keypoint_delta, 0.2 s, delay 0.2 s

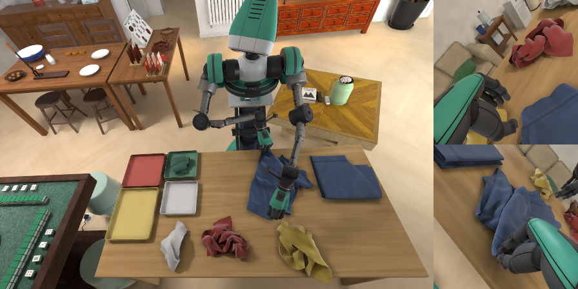R 208 1056 768, 0 100 0, 33 0 -94, 0, tips 15 39 125, 21 50 126, 7 48 126, -13 47 122, -28 49 109. L 175 1014 369, -6 99 -9, 48 11 87, 35, tips 15 -22 124, 21 -72 125, 4 -73 125, -12 -73 122, -28 -75 109. Base. Camera 1108, -7 79 61, 100 9 0

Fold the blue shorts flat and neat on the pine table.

R500503501501501501501501501t504537481i498479490m498489493r500500500 L494503497502501501502501501t500500500i500500500m500500500r500500500l500500500 B500500500
